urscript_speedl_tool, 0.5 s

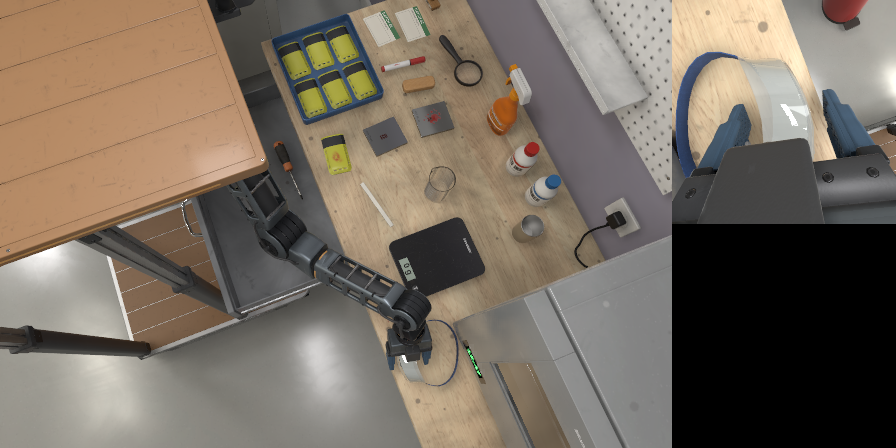R 174 1327 13, 7 88 -46, -99 0 -15, 75. Camera 1527, 0 96 26, 100 0 0

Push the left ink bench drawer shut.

speedl(in_tool([-0.012, 0.048, -0.154, 0.08, -0.06, -0.25]), a=5)
rq_move(75)
